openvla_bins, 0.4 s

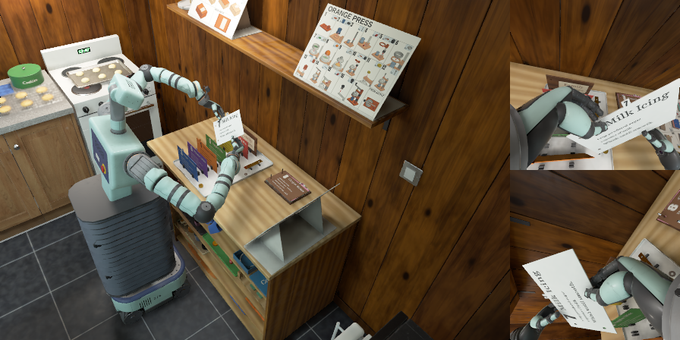R -107 -162 1899, -39 -82 42, 70 3 71, 0, tips 13 34 104, 18 43 105, 4 43 104. L -174 -265 1957, 42 87 -24, -55 4 -83, 10, tips 13 -28 104, 19 -51 105, 4 -51 105. Base. Camera 1391, 3 -76 -65

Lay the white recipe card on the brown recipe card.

132 134 126 127 128 130 0 128 128 128 128 128 128 128 128 128 125 122 130 128 128 128 34 128 128 128 128 128 128 128 128 128 128 128 128
